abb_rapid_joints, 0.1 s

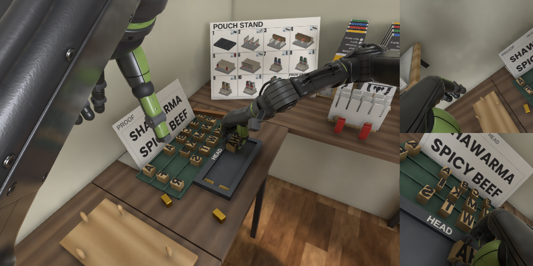R joints 52 59 -69 125 31 -74 69, 455 -224 33, 5 0 -100, 100 -5 5, 13, tips 16 28 124, 15 67 125, 6 45 63, -10 43 56, -22 41 51. L joints 98 32 -56 111 72 -114 67, 448 116 352, 0 0 -100, -100 0 0, 96, tips 15 12 123, 21 -106 124, 4 -106 125, -13 -107 122, -28 -104 102. Torso joints 356. Base. Camera 240 256 514, 44 -63 -64, -85 -52 -7
T_ROB_R: MoveAbsJ [51.6,59.3,-68.5,124.8,30.7,-74.4,69.5], vmax, fine, tool0;
T_ROB_R: g_MoveTo 13.2;
T_ROB_R: Set_thumb [16.4,27.9,124.4];
T_ROB_R: Set_index [14.7,67.2,124.9];
T_ROB_R: Set_middle [6.5,45.1,62.9];
T_ROB_R: Set_ring [-10.0,43.2,55.7];
T_ROB_R: Set_little [-21.7,41.4,50.8];
T_ROB_L: MoveAbsJ [98.1,31.9,-55.6,110.6,71.8,-114.2,67.4], vmax, fine, tool0;
T_ROB_L: g_MoveTo 96.0;
T_ROB_L: Set_thumb [15.0,12.0,123.1];
T_ROB_L: Set_index [21.1,-105.7,124.2];
T_ROB_L: Set_middle [4.0,-106.2,125.3];
T_ROB_L: Set_ring [-12.6,-106.9,121.5];
T_ROB_L: Set_little [-28.2,-104.4,102.2];
Set_torso [356.0];
Set_base [0.0,0.0,0.0];

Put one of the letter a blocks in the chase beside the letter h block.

T_ROB_R: MoveAbsJ [51.6,59.2,-68.5,124.7,30.6,-74.4,69.5], vmax, fine, tool0;
T_ROB_R: g_MoveTo 0.0;
T_ROB_R: Set_thumb [16.4,39.9,121.4];
T_ROB_R: Set_index [16.7,56.2,122.9];
T_ROB_R: Set_middle [6.5,44.3,63.4];
T_ROB_R: Set_ring [-10.4,42.7,55.8];
T_ROB_R: Set_little [-21.2,41.0,51.7];
Set_base [0.0,-0.1,0.0];
